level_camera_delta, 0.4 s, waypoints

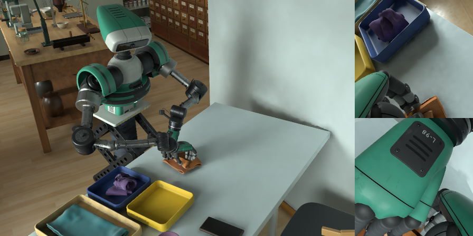R -27 1021 1490, 12 98 13, 66 -18 73, 34, tips 15 22 124, 21 71 125, 4 71 125, -13 72 122, -27 74 109. L -95 1026 1548, 14 98 15, 66 -20 72, 0, tips 17 -44 122, 22 -57 125, 4 -59 125, -13 -52 122, -28 -54 109. Base. Camera 1075, -3 47 88, 100 6 0

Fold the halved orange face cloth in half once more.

R498484493500500500512t500494500i500506500m500506500r500506500l500506500 Lt502480490i498513494m500509496r500499500l500500500 B500500500
